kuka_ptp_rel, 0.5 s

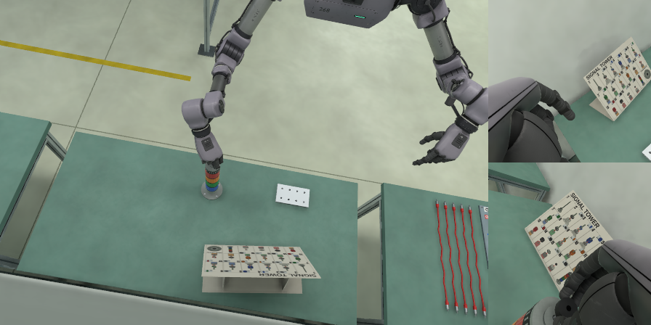R joints 17 24 92 47 -79 -38, 541 -347 341, 0 1 -100, 76 64 1, 18, tips 15 30 124, 22 63 125, 5 63 125, -12 43 56, -28 41 51. L joints 17 45 126 61 -91 24, 480 325 554, -8 -24 -97, -97 23 3, 48, tips 15 -3 124, 24 -90 126, 5 -43 74, -11 -40 66, -27 -38 59. Torso joints 720. Base. Camera 1040 -267 1452, -42 3 -91, -15 98 10

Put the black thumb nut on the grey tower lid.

R: PTP_REL {A1 -0.16, A2 -0.46, A3 -1.40, A4 -0.23, A5 1.09, A6 -1.12}
R: GRIP(3.5)
